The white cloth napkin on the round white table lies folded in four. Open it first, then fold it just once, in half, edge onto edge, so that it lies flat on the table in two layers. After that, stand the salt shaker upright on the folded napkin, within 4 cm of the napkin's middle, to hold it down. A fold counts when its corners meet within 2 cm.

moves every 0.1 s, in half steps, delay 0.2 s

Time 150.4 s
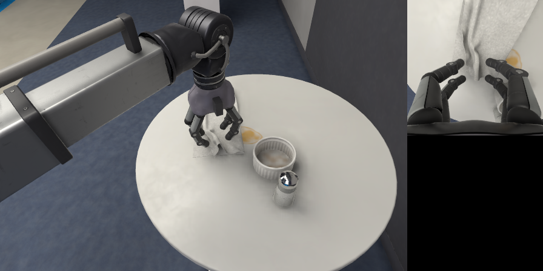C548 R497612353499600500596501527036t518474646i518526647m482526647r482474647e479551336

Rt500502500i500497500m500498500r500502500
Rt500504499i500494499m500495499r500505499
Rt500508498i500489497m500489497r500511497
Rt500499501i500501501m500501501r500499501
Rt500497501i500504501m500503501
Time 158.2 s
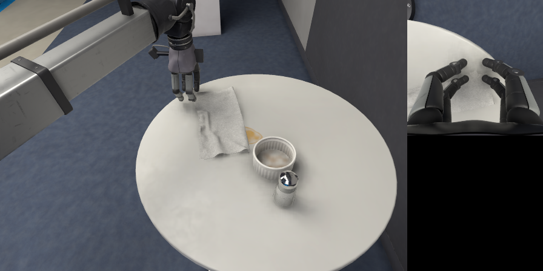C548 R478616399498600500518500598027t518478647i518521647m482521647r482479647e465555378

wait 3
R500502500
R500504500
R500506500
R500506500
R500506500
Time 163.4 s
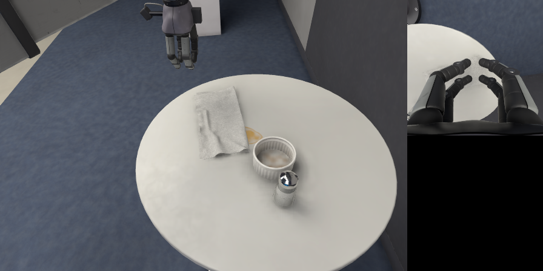C548 R482592395499600500526500596016t518484646i518516647m482516647r482484647e469530372

R549500412498540499500t500482500i500519500m500519500r500481500
R552500409498540499500t500482500i500519500m500519500r500481500
R552500409498538499500t500482500i500519500m500519500r500481500
R549500410500538500500t500486500i500515500m500515500r500484500
R549500410500540500500
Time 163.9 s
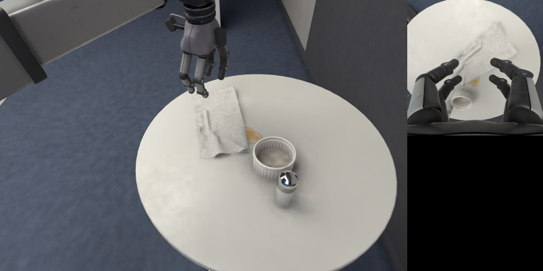C548 R495592371499600501559500580068t518457647i518542647m482542647r482459647e480530350

R551500411499540498500
R550500415499538498500
R551500413498538499500
R549500412498538499500
R549500412498538499500
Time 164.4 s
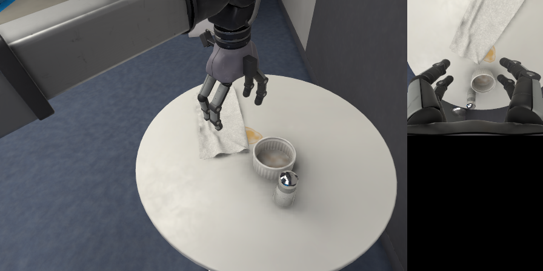C548 R509592347500600501584500554091t518446647i518553647m482553647r482446647e492530328

R549500410500538500500
R551500411500538500500
R551500413498538499500
R547500418498536499500
R528500448498524499500
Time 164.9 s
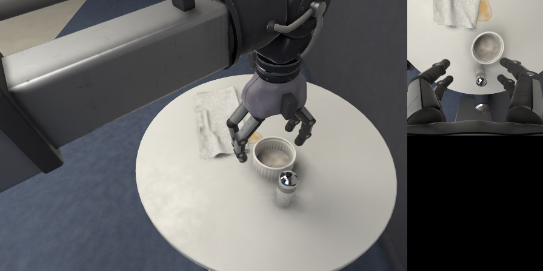C548 R523592323500600501598500520091t518446647i518554647m482553647r482446647e503530307

R509500484
R500500500
hold
R500502500
R499510502e498510499
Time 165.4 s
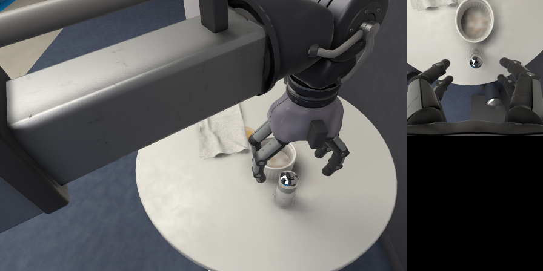C548 R528592314500600500600500506091t518446647i518554647m482554647r482446647e506530302

R499526502e498526499
R500542500e498538499
R500552500e499544498
R500556500e499544498
R500556500e499544498
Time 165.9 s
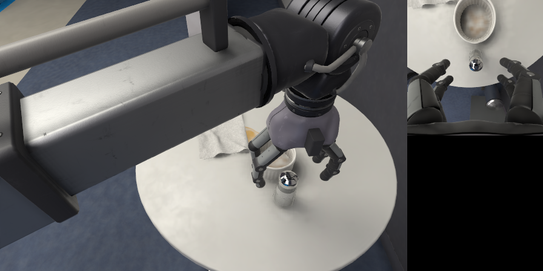C548 R528598314500600499600500506091t518446647i518554647m482554647r482446647e506538302

R500554500e499544498
R500540500e498540499
hold
hold
hold
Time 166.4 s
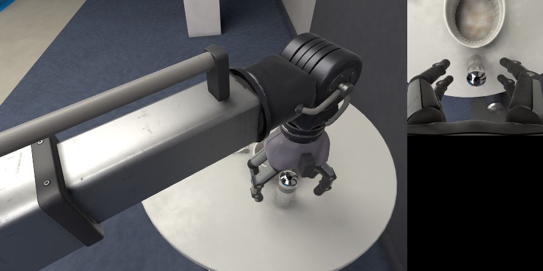C548 R528610314500600499600500506091t518446647i518554647m482554647r482446647e506548302

hold
hold
Rt500507500i500497500m500497500r500503500
Rt500508500i500496500m500496500r500504500
Rm500496500
Rt500501500i500496500m500496500r500504500
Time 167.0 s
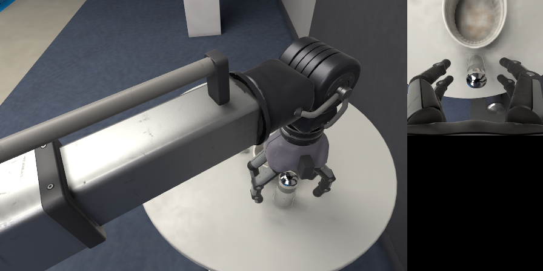C548 R528609314500600499600500506084t518451647i518552647m482552647r482448647e506548302

Ri500496500m500495500r500504500
Rt500499500i500496500r500504500
Rt500501500i500496500m500495500r500504500
Rt500503500i500496500m500495500r500504500
Ri500496500m500495500r500504500
Rt500503500i500495500m500495500r500504500
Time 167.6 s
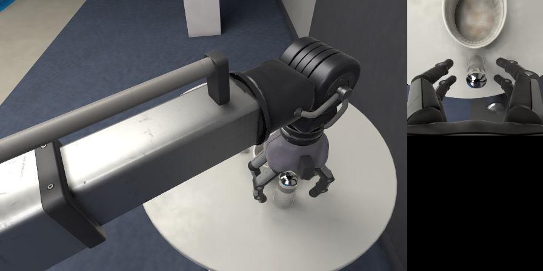C548 R528609314500600499600500506077t518453647i518546647m482545647r482454647e506548302

Rt500503500i500495500m500495500r500505500
Rt500504500i500495500m500495500
Rt500505500i500495500m500495500r500505500
Rt500505500i500495500m500495500r500505500
Rt500505500i500495500m500495500r500505500
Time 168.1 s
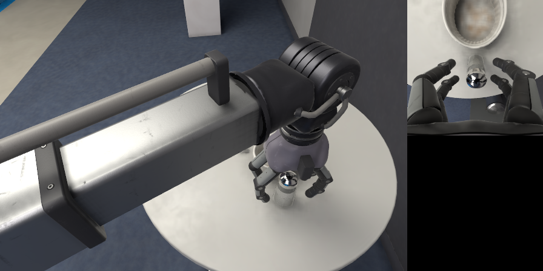C548 R528609314500600499600500506065t518458647i518539647m482538647r482459647e506548302

Rt500505500i500495500m500495500r500505500
Rt500505500i500495500m500495500r500505500
Rt500505500i500494500m500495500r500505500
Rt500505500i500494500m500495500r500506500
Rt500505500i500494500m500494500r500506500
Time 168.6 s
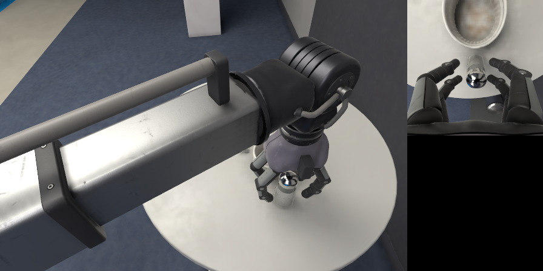C548 R528609314500600499600500506050t518466647i518532647m482531647r482466647e506548302

Rt500505500i500494500m500494500r500506500
Rt500505500i500494500m500494500r500506500
Rt500505500i500494500m500494500r500506500
Rt500505500i500494500m500494500r500506500
Rt500505500i500494500m500494500r500506500
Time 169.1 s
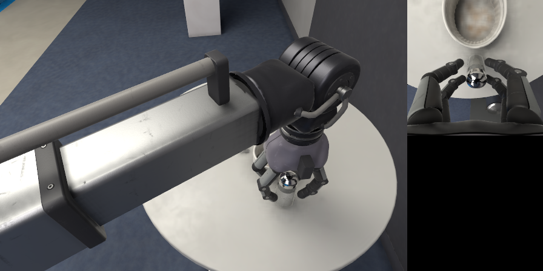C548 R528609314500600499600500506034t518474647i518524647m482523647r482475647e506548302

Rt500505500i500494500m500494500r500506500
Rt500505500i500494500m500494500r500506500
Rt500505500i500494500m500494500r500506500
Rt500501500i500497499m500497499r500503499
Rt500506498i500489496m500490496r500510496
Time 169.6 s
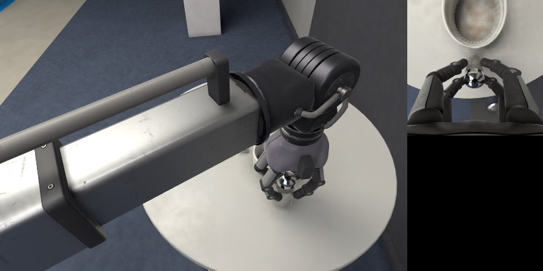C548 R528609314500600499600500506020t518481647i518517648m482516647r482482647e506548302

Rt500511495i500482492m500483492r500517492
Rt500515494i500479490m500480491r500521491
Rm500482492r500519492
hold
hold
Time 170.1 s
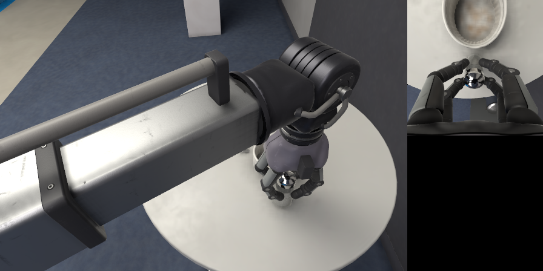C548 R528609314500600499600500506015t519483646i518514646m482512646r482485646e506548302

Rt499512495
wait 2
R500498500
R500488500e499488498
R500470500e499472498
R500454500e499460498
R500446500e498454499
R500444500e498456499
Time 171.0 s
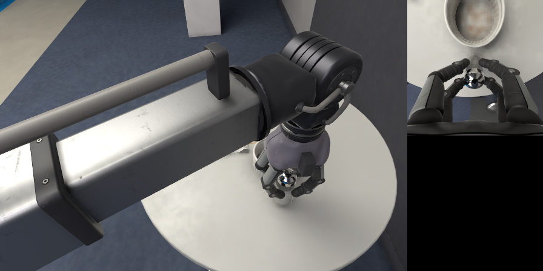C548 R528605314500600500600500506015t519483646i518514646m482512646r482485646e506542302

R500446500e498456499
R500456500e499458498
R500474500e499476498
hold
hold
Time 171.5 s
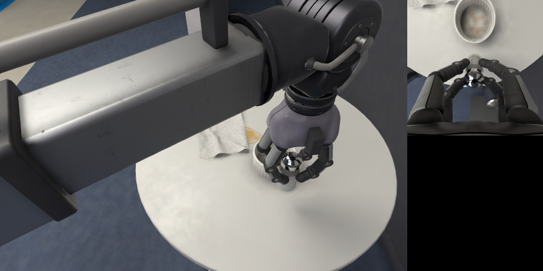C548 R528593314500600499600500506015t519483646i518514646m482512646r482485646e506531302

R500502500
hold
R499500502
R488500528
R472500560
R464500579
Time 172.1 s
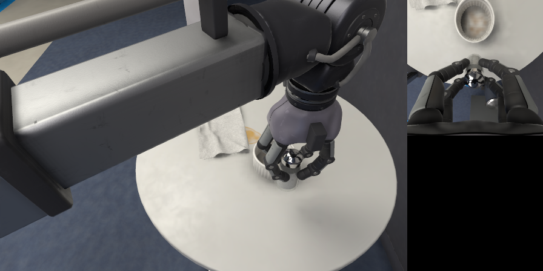C548 R528593315500600499600500506015t519483646i518514646m482512646r482485646e505531304

R463500583
R464500581
R463500583
R464500581
R464500579
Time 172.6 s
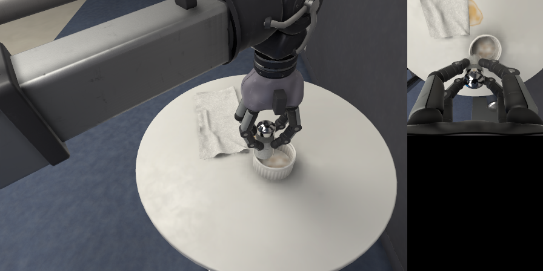C548 R518593336500600499600500506015t519484646i518514646m482512646r482485646e497531324

R464500579
R464500579
R464500579
R462500578
R462500580i501480491m501483492r501518492
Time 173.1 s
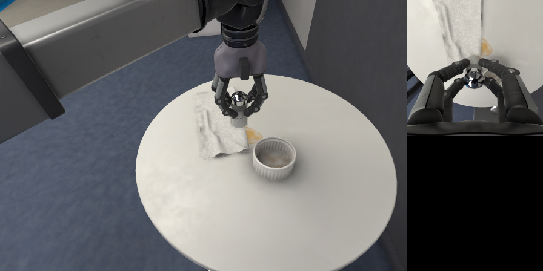C548 R508593358500600499600500506015t519484646i518514646m482512646r482485646e489531343

R464500579i501480491m501483492r501518492
R476500551i501481491m501483492r501518492
R492500519i501481491m501483492r501518492
Ri501481491m501483492r501518492
Ri501481491m501483492r501518492
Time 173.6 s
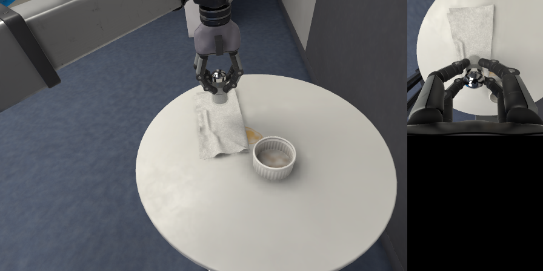C548 R500593375500600499600500506015t519484646i518514646m482512646r482485646e483531358

Ri501481491m501483492r501518492
R500508500i501481491m501483492r501518492e499510498
R500524500i502481491m502483492r502518492e499524498
R500540500i502481491m502483492r502518492e499538498
R500546500i502481491m502484492r502518492e499544498
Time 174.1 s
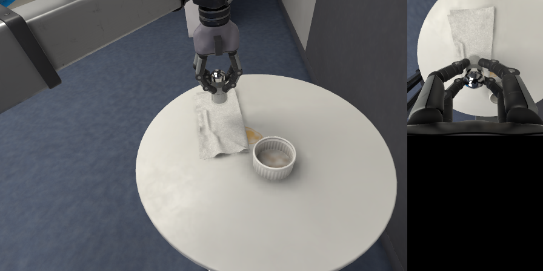C548 R500595375500600499600500506015t519484646i518514646m482512646r482485646e483534357

R500544500i502481491m502484492r502518492e499544498
R500532500t499513494i502481491m502484492r502518492e499534498
R500516500i502481491m502484493r502518492e499516498
Ri502481491m502484493r502518493
Ri502481491m502483493r502518493
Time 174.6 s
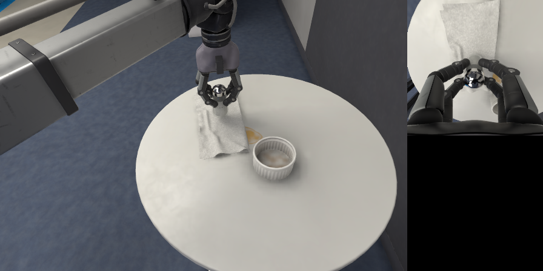C548 R500605375500600499600500506014t519484646i518514646m482512646r482485646e483543357

R500498500i502481491m502483493r502518493
Ri502480491m502483493r502518493
Ri502480491m502483492r502518492
Ri502480491m502483492r502518492
R500502500i502480491m502483492r502518492
R500504500i502480491m502483492r502518492
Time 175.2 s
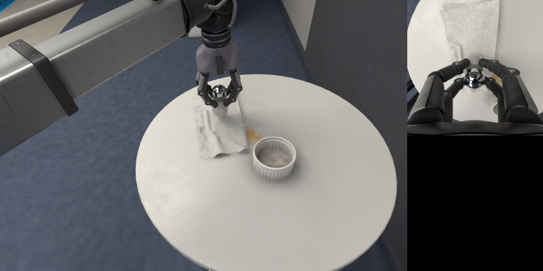C548 R500604375500600499600500506014t519484646i518514646m482512646r482485646e483543357

R500506500i502480491m502483492r502518492
R500508500i502480491m502483492r502518492
R500508500i502480491m502483492r502518492
R500508500t498512495i502480491m502483492r502518492
R500508500i502480491m502483492r502518492
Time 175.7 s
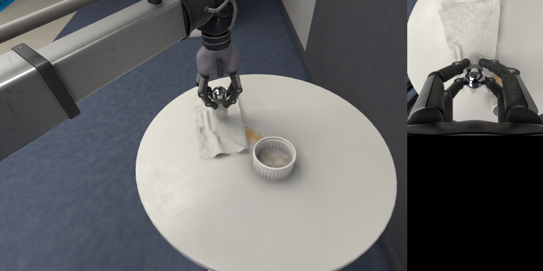C548 R500606375500600499600500506014t519484646i518514646m482512646r482485646e483544357

R500510500i502480491m502483492r502518492
R500510500t499512495i502480491m502483492r502518492
R500508500i502480491m502483493r502518493
R500508500i502480491m502483493r502518493
R500508500i502480491m502483492r502518492
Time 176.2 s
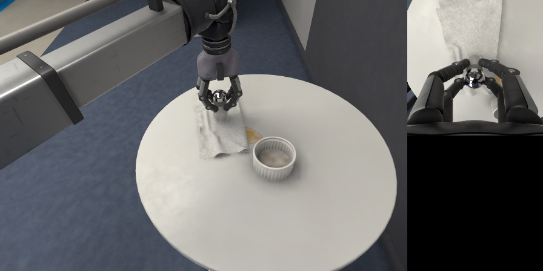C548 R500608375500600499600500506014t519484646i518514646m482512646r482485646e483547357

R500506500i502480491m502483492r502518492
R500498500i502480491m502483492r502518492
Ri502480491m502483492r502518492
Ri502480491m502483492r502518492
Ri502480491m502483492r502518492
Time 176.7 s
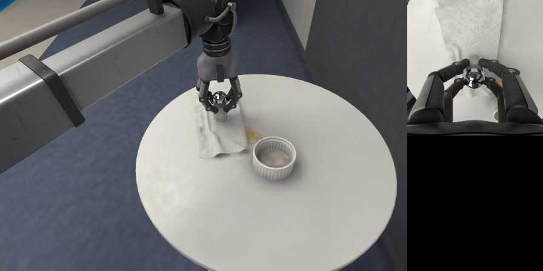C548 R500609376500600499600500506014t519484646i518514646m482512646r482485646e483548357

Ri502480491m502483492r502518492
R500502500t499510496i502483493m502486494r502515494
Rt500504499i501493498m501494498r501507498
Rt500499500i500501500m500501500r500499500
Rt500499500r500499500
Rt500498500i500502500m500502500r500498500
Rt500498500i500502500m500502500r500498500
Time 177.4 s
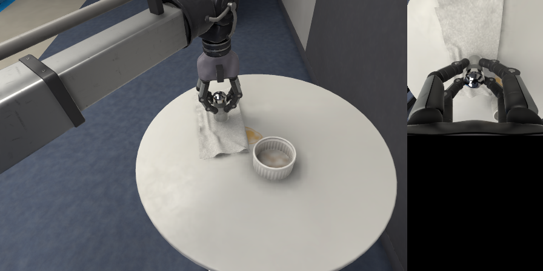C548 R500609375500600500600500506018t519482646i518516647m482514646r482484646e483548357

Rt499496500i500505500m500505500r500495500
Rt499488500i500513500m500515500r500488500
Rt499482500i500520500m500522500r500481500
Rt500481500i500520500m500522500r500481500
Rt500483500i500518500m500519500r500482500
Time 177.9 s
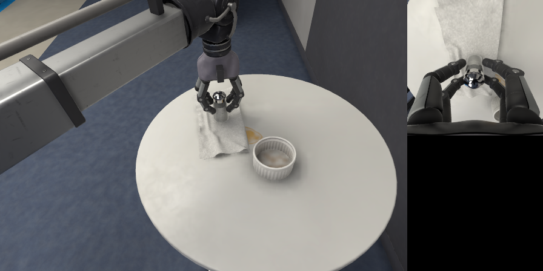C548 R500609375500600499600500506041t518470646i518527647m482526646r482473647e483548357

Rt500484500i500517500m500517500r500483500
Rt500490500m500512500
Rt500495500
hold
hold
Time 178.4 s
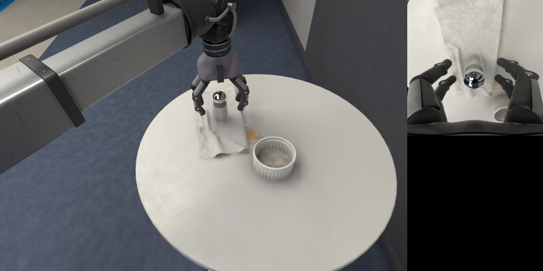C548 R500609375500600499600500506085t518449646i518550647m482550647r482451647e483548357

Rr500499500
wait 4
R500494500
R500484500e500484500
R500470500e500470500
R500456500e500462500
R500446500e500456500
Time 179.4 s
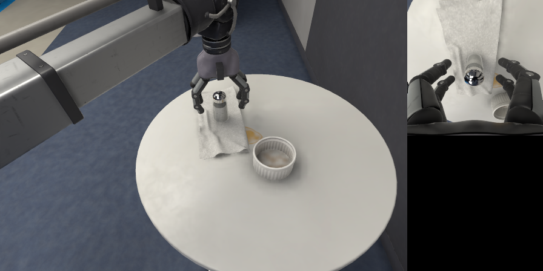C548 R500606375500600499600500506086t518449646i518551647m482550646r482449647e483545357

R500440500e500456500
R500444500e500456500
R500442500e500456500
R500442500e500456500
R500444500e500458500
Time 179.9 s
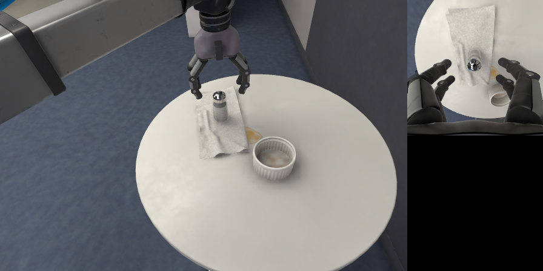C548 R500593375500600499600500506086t518449646i518551647m482550646r482449647e483532357

R500442500e500456500
R500442500e500456500
R500444500e500456500
R500442500e500456500
R500448500e500456500
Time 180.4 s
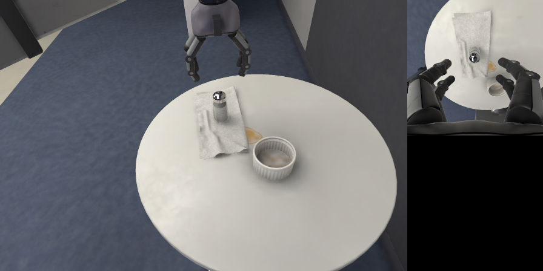C548 R500581375500600499600500506086t518449646i518551647m482550646r482449647e483519357

R500460500e500460500
R500476500e500476500
hold
hold
hold
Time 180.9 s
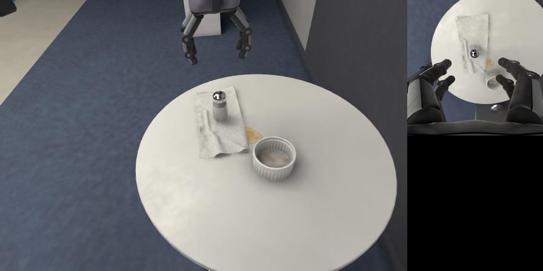C548 R500573375500600499600500506086t518449646i518551647m482550646r482449647e483511357

hold
hold
hold
hold
hold
